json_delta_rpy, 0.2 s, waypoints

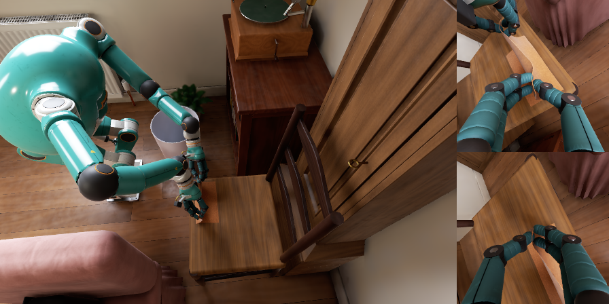R 527 -464 533, 24 -49 -83, -82 36 -45, 0, tips 0 -6 143, 12 8 146, -12 9 146. L 529 -303 529, 6 -68 -73, -70 49 -52, 0, tips 0 7 145, 12 -8 146, -12 -7 146. Camera 601 -812 1502, 6 55 -84, 100 -10 0

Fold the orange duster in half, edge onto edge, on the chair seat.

{"right": {"position": {"x": 16.2, "y": 0.4, "z": -15.0}, "rotation": {"roll": 0.0, "pitch": -0.6, "yaw": 0.1}, "thumb": {"thumb_x": 0.0, "thumb_y": 11.4, "thumb_z": -5.7}, "index": {"index_x": 0.0, "index_y": -10.8, "index_z": -4.4}, "middle": {"middle_x": 0.0, "middle_y": -11.7, "middle_z": -5.0}}, "left": {"position": {"x": 16.3, "y": 0.4, "z": -14.0}, "rotation": {"roll": -0.1, "pitch": -1.0, "yaw": 0.0}, "thumb": {"thumb_x": 0.0, "thumb_y": -14.9, "thumb_z": -8.0}, "index": {"index_x": 0.0, "index_y": 12.2, "index_z": -5.2}, "middle": {"middle_x": 0.0, "middle_y": 11.5, "middle_z": -5.9}}}
